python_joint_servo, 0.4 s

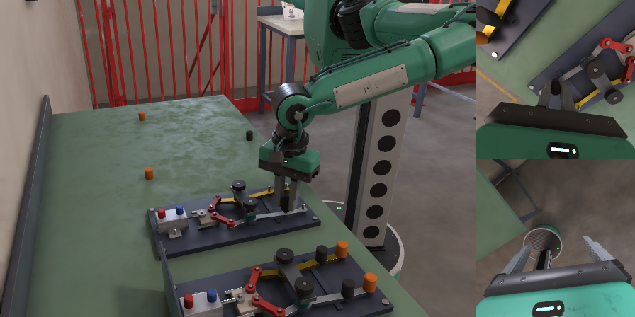R joints 94 64 -67 119 -74 112 -116, 455 -322 1144, -1 0 -100, -9 -100 0, 110. L joints 64 108 -82 105 93 -71 -128, 331 672 911, 0 0 -100, 81 -58 0, 19. Torso joints 628. Base. Camera 471 1393 1397, -5 -88 -47, -100 6 0
right.servo_j([1.637, 1.122, -1.166, 2.083, -1.299, 1.957, -2.030])
right.gripper.move(0.110)
left.servo_j([1.117, 1.881, -1.435, 1.837, 1.628, -1.244, -2.240])
left.gripper.move(0.019)
torso.move(0.628)
base.move(0.000, 0.000, 0.000)

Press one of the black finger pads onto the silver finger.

right.servo_j([1.638, 1.120, -1.167, 2.082, -1.299, 1.957, -2.029])
left.servo_j([1.105, 1.868, -1.455, 1.827, 1.621, -1.215, -2.238])
left.gripper.move(0.000)
